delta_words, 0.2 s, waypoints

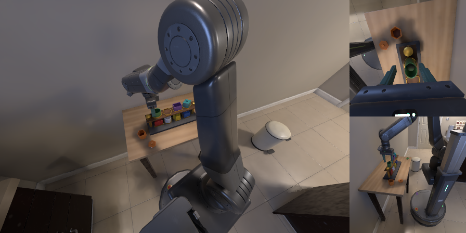R -128 513 442, -1 100 0, -30 0 96, 62. Base. Head 54 52. Camera 1519, 0 79 61, 100 0 0

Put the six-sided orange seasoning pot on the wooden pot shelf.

R left 40 down 9 near 34 tipaway 0 B500500500
